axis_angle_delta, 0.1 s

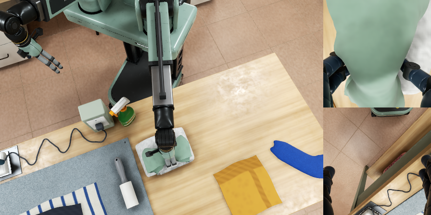R 441 -170 1136, 0 0 -100, 0 100 0, 126, tips 0 -75 146, 12 74 147, -12 74 147. L 550 437 960, 5 4 -100, -72 -70 -6, 60, tips 0 39 146, 12 -38 147, -12 -38 146. Camera 700 507 2008, -30 -16 -94, -41 91 -2

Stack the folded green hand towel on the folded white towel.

right position: 0.0 0.0 0.0
left position: -0.3 -0.3 -0.1; gripper: 6.8; thumb: 0.0 0.5 0.0; index: 0.0 -0.6 0.0; middle: 0.0 -0.5 0.0
